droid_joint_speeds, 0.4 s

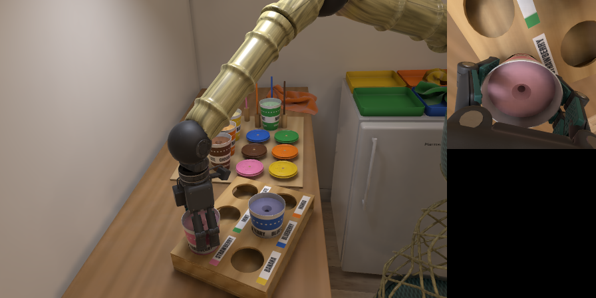R joints 115 -19 42 65 -38 -59 26, 772 313 902, 1 -1 -100, -52 86 -1, 82. Torso joints 632. Camera 554 854 1438, 23 -84 -49, -97 -22 -8

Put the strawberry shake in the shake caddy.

[0.00, 0.00, -0.01, 0.00, 0.00, 0.00, 0.00, 0.30, 0.000]
